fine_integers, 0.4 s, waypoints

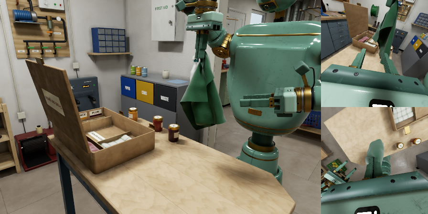R 490 -66 404, 7 -2 -100, -19 -98 0, 2. L 467 93 281, 28 -94 -18, -96 -28 0, 50. Base. Camera 1045 343 438, -65 -70 -30, -73 68 1
49036,-6604,40439,31160,-2961,1126,177,46656,9292,28108,15717,-11722,13073,4966,0,0,0

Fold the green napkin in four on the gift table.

48753,-6614,40439,30581,-6290,1080,10,46149,7577,28908,15922,-11477,13357,4966,-12,36,0
